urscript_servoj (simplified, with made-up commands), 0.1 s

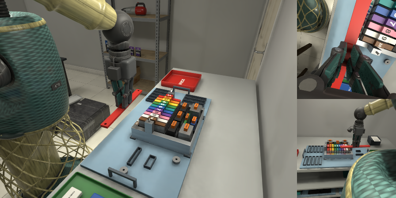R joints 150 30 38 124 -49 -59 156, 568 -116 1057, 0 0 -100, 99 -14 0, 11. Torso joints 581. Base. Camera 784 -606 1372, -22 83 -51, 97 25 -1
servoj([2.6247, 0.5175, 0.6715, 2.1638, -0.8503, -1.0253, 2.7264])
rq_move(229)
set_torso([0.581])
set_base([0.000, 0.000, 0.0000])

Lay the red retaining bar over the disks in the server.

servoj([2.5657, 0.4453, 0.7114, 2.0660, -0.8193, -1.0308, 2.7332])
rq_move(255)
set_torso([0.580])
set_base([0.000, 0.000, -0.0004])
